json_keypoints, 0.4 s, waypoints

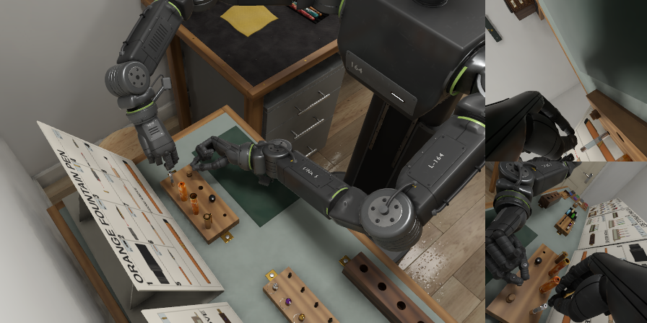R 563 -199 128, 0 0 -100, 9 100 0, 4, tips 12 31 104, 20 48 105, 5 47 104, -9 36 47, -18 36 43. L 505 -182 75, 94 -25 -24, 25 97 0, 0, tips 13 -34 103, 14 -45 105, 5 -37 62, -8 -34 55, -18 -33 49. Base. Camera 791 344 917, -37 -45 -81, -78 63 0
{"right": {"points": [563.2, -198.1, 247.7, 561.7, -210.6, 127.7, 563.9, -186.8, 127.6], "thumb": [12.4, 31.0, 104.0], "index": [19.8, 48.3, 105.3], "middle": [4.7, 46.8, 104.3], "ring": [-8.8, 36.2, 46.9], "little": [-18.4, 35.5, 42.6]}, "left": {"points": [392.1, -152.5, 103.7, 507.3, -172.4, 75.2, 502.3, -191.7, 75.2], "thumb": [12.7, -33.7, 103.3], "index": [14.1, -44.8, 104.7], "middle": [5.2, -36.6, 61.9], "ring": [-8.3, -33.7, 55.0], "little": [-17.8, -32.8, 49.3]}, "base": [0.0, 0.0, 0.000]}

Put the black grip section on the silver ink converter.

{"right": {"points": [564.5, -199.5, 241.7, 563.7, -209.9, 121.7, 565.0, -189.9, 121.7], "thumb": [12.4, 36.0, 101.9], "index": [18.8, 43.3, 104.3], "middle": [4.7, 44.8, 103.3], "ring": [-8.9, 36.4, 46.7], "little": [-18.1, 35.5, 42.5]}, "left": {"points": [415.6, -160.8, 88.6, 531.1, -181.2, 61.2, 525.9, -200.6, 61.2], "thumb": [12.7, -31.1, 104.6], "index": [13.3, -46.9, 106.0], "middle": [5.2, -36.7, 61.8], "ring": [-8.3, -33.7, 55.6], "little": [-17.7, -32.9, 49.1]}}
